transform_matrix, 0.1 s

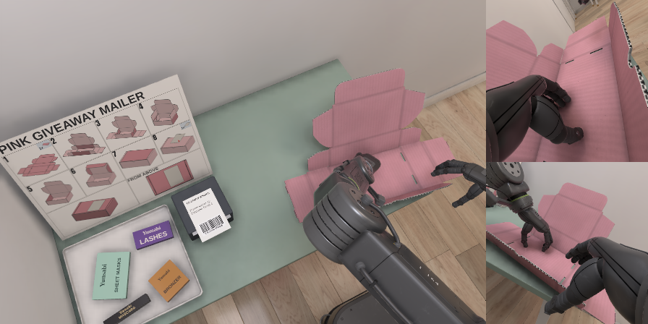R 374 -94 873, 16 44 -88, 98 6 21, 75, tips 12 -4 105, 18 83 106, 3 83 105, -10 88 101, -23 80 90. L 500 36 795, -4 -3 -100, -41 91 -2, 44, tips 12 -11 104, 18 -68 105, 4 -68 105, -11 -68 102, -23 -71 91. Base. Camera 296 489 1738, 38 -17 -91, -43 -90 0
right matrix: -0.141 0.977 0.163 0.374 0.897 0.056 0.439 -0.094 0.420 0.208 -0.884 0.873; gripper: 0.075; thumb: 0.012 -0.004 0.105; index: 0.018 0.083 0.106; middle: 0.003 0.083 0.105; ring: -0.010 0.088 0.101; little: -0.023 0.080 0.090
left matrix: -0.911 -0.412 -0.036 0.500 -0.411 0.911 -0.033 0.036 0.047 -0.016 -0.999 0.795; gripper: 0.044; thumb: 0.012 -0.011 0.104; index: 0.018 -0.068 0.105; middle: 0.004 -0.068 0.105; ring: -0.011 -0.068 0.102; little: -0.023 -0.071 0.091
base: 0.000 0.000 0.000

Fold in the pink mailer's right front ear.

right matrix: 0.018 0.996 0.092 0.391 0.849 -0.064 0.525 -0.123 0.529 0.069 -0.846 0.873; ring: -0.011 0.083 0.102; little: -0.024 0.083 0.088
left matrix: -0.911 -0.409 -0.042 0.497 -0.408 0.912 -0.038 0.037 0.054 -0.018 -0.998 0.786; gripper: 0.048; thumb: 0.012 -0.007 0.105; middle: 0.004 -0.069 0.107; little: -0.023 -0.070 0.091
